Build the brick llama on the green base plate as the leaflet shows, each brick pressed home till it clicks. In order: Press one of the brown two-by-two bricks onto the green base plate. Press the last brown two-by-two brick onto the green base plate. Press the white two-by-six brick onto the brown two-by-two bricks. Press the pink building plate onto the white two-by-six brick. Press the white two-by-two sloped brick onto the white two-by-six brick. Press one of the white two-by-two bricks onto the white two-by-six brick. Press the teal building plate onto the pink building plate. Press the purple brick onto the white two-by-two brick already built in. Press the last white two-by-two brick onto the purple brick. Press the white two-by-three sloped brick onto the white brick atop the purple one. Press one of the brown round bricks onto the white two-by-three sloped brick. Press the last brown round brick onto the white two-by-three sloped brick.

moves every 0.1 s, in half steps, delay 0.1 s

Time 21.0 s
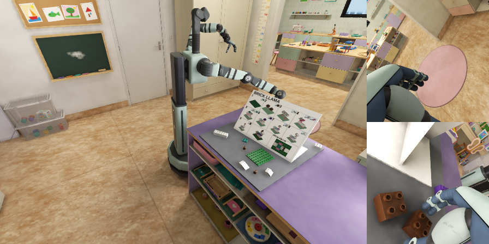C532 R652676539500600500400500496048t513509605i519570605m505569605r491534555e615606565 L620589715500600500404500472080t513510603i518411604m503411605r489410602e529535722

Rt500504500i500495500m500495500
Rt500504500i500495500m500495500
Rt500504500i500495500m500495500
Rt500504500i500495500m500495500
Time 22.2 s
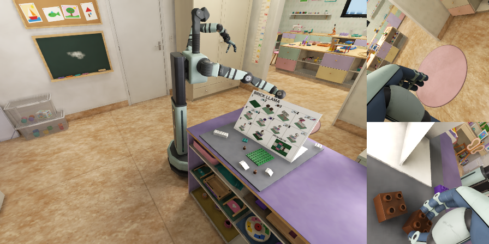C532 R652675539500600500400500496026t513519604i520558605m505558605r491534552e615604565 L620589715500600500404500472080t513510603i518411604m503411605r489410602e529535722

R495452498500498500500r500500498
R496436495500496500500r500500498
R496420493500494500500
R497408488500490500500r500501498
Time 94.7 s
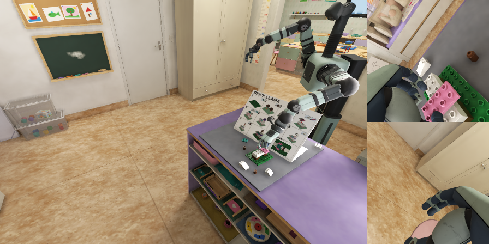C532 R649601660501600500473500596047t513509604i520569605m505569605r492534555e716525604 L611665438500600500588500548023t513486590i514437592m506463563r492466555e692578444

Lt501492500i501511500
Lt501494500i501510500
Lt501495500i501505500
Lt500494500i500504500
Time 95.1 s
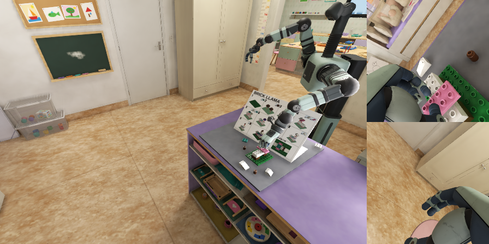C532 R649601660501600500473500596047t513509604i520569605m505569605r492534555e716525604 L611665437500600500588500548007t514476591i515449592m506463563r492466555e692578444

Lt500498500i500501500
Lt500502499i501505499m500500499r500500499
Lt500503500i500501500m499500500r500500501
Lt500499500r500500501
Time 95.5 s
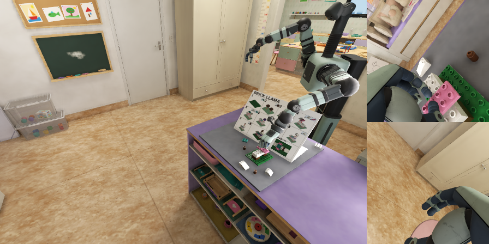C532 R649601660501600500473500596047t513509604i520569605m505569605r492534555e716525604 L611665437500600500588500548003t515474590i516453591m506463562r492466555e692578444

Lt500496500
Lt500499500
L503498501t500498499i500502499m500500499r500500499
L504502498t500499500i500499500m501500500
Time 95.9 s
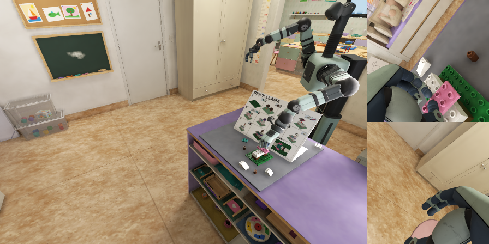C532 R649601660501600500473500596047t513509604i520569605m505569605r492534555e716525604 L611665437500600500588500548001t515472590i515452592m505463562r492466556e692578444

L505508497i500501500
L505510497t500498500i500499500
L504510500
L504510503
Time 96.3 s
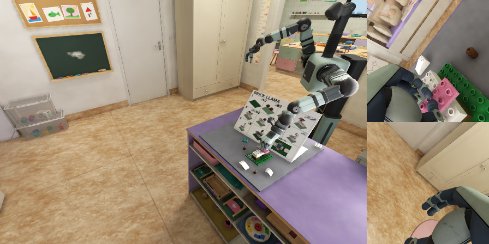C532 R649601660501600500473500596047t513509604i520569605m505569605r492534555e716525604 L612668437500600500588500548000t515470590i515452591m506463562r492466555e691579444

L504510503
L504512503t500500501
L503516501i500501500
L503518501t501497499i501504499m499500498r500500499
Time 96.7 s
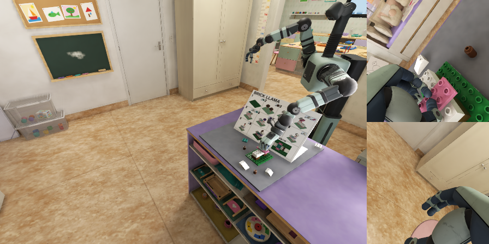C532 R650601660500600500473500596047t513509604i520569605m505569605r492534555e716525604 L612669437500600500588500548000t514469589i515452591m506463562r492466555e690579444

L503518501t501495498i501505498m500500497r500500497
L505518502
Lm500500497
L508512503t499504503i499496503m500500502r500500503
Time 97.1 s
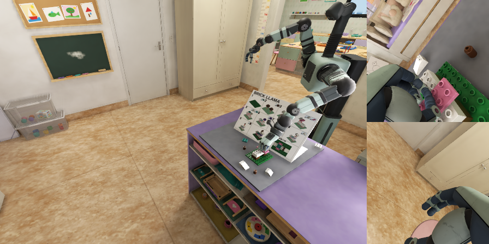C532 R649601660501600500473500596047t513509604i520569605m505569605r492534555e716526604 L611670437499600500587501548000t515465587i516456588m506463559r492466552e689579445

L503498501500500500500t499505504i499495504m500500502
Lt499506504i498494504
Lt499506504i498494505m500500502
L503502501i498494504
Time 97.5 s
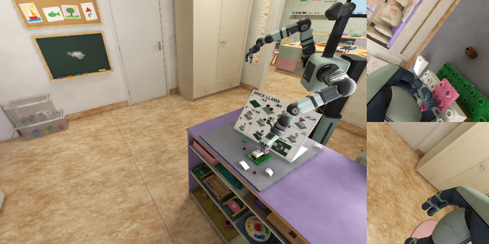C532 R649601660501600500473500596047t513509604i520569605m505569605r492534555e716526604 L611669437499600500588501548000t515468589i516454590m506463561r492466556e690579445

Li499494504
Lt499505503
L504500500t498507503i498491504
L504494500t498508502
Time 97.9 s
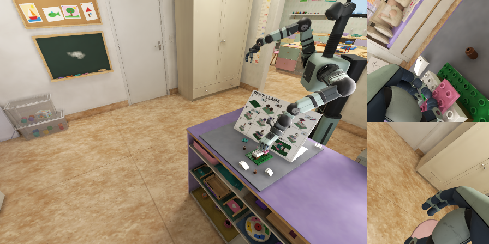C532 R649601660501600500473500596047t513509604i520569605m505569605r492534555e716525604 L610669437499600500588501548001t515470591i515449593m506463562r492466556e690579445

L505488502i500499499
L505482502i501504498
L503476501t501499499
L503472501t501496499i500502499
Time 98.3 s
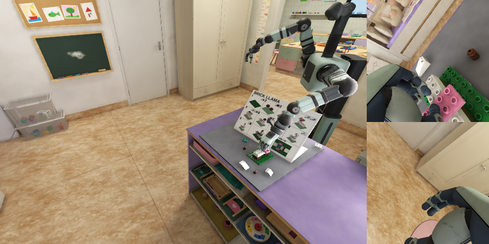C532 R649601660501600500473500596047t513509604i520569605m505569605r492534555e716525604 L611667436499600500588501548008t513476592i515448593m506463562r492466556e691579444

L502464499t501496499i500501499
L501456493500498500500
L500466469500492500500t500498499
R503500501 L499486443500486500500
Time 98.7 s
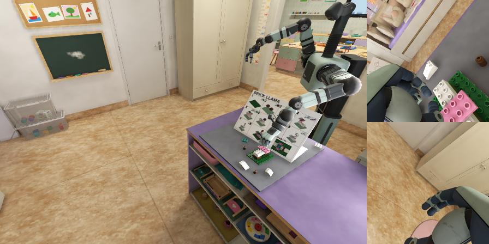C532 R649601660501600500473500596047t513509604i520569605m505569605r492534555e716525604 L610659433499600500586501551003t514472591i515449592m506463562r492466556e694577443

L498506423499482498500
L494516411499478498500
L493514414500478500500
L493508423500482500500
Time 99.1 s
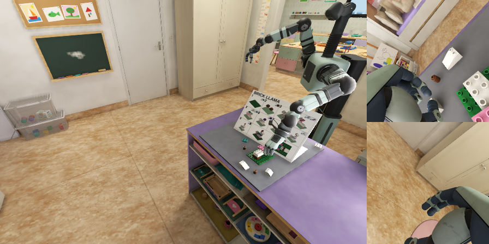C532 R649601660501600500473500596047t513509604i520569605m505569605r492534555e716525604 L609662415500600500578500563002t514471590i515449592m506463562r492466556e687578447

L497512439498486501500
L500520455498490501500
L501524475500494500500
L502522490
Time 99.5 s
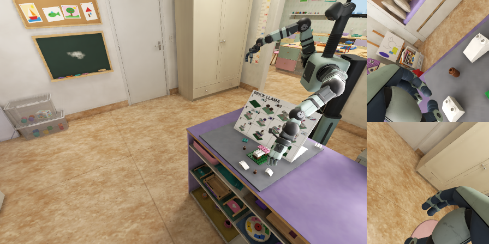C532 R649601660501600500473500596047t513509604i520569605m505569605r492534555e716525604 L608666405501600500572499569002t514471590i515449592m506463562r492466556e681583451

L504514498
hold
hold
hold
hold
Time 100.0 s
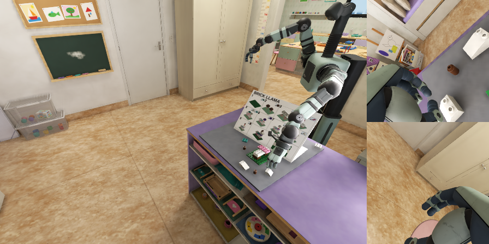C532 R649601660501600500473500596047t513509604i520569605m505569605r492534555e716525604 L608668404501600500572499569002t514471590i515449592m506463562r492466556e680585451

hold
L503496501
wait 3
Lt500502502i500498503m499500501
Lt500509508i499489510m499498513
Lt500523514i500475514m498484533
Lt499532511i503468508m499463539
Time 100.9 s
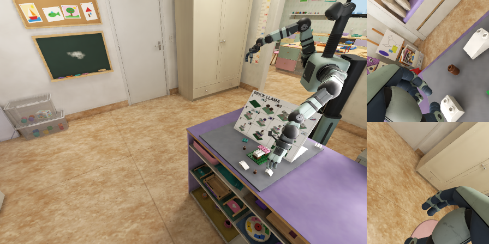C532 R649601660501600500473500596047t513509604i520569605m505569605r492534555e716525604 L607668404501600500572499569011t514476596i514442600m505463571r492466556e680585451

Lt500529504i504477502m499455527
Lt499518499i505489499m502466511
Li503494499m502479501
hold
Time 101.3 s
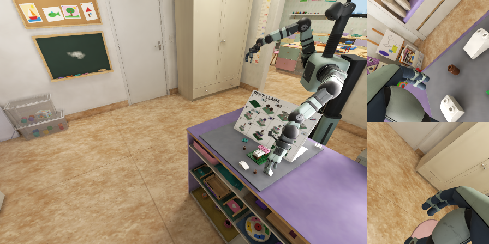C532 R649601660501600500473500596047t513509604i520569605m505569605r492534555e716525604 L607668404501600500572499569080t514508604i519413605m505418606r492466556e680585451

hold
hold
hold
L504500503t500493501i500502501m500502500
L504504503501498502500t500489501i500506501m500506500
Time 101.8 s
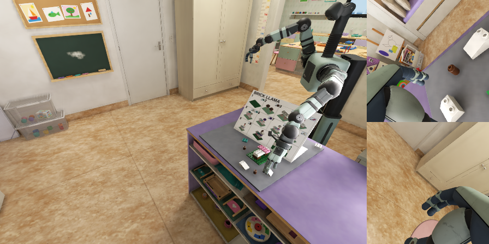C532 R649601660501600500473500596047t513509604i520569605m505569605r492534555e716525604 L607668404501600500572499569080t513510603i520411604m505411605r492466556e680585451

L504506503t499487501i500509501m500509500
L504508503498498501500t499488500i500510500m500510500
L504510503t500494500i500510500m500511500
L504510503500498500500t500495500i500510500m500510500
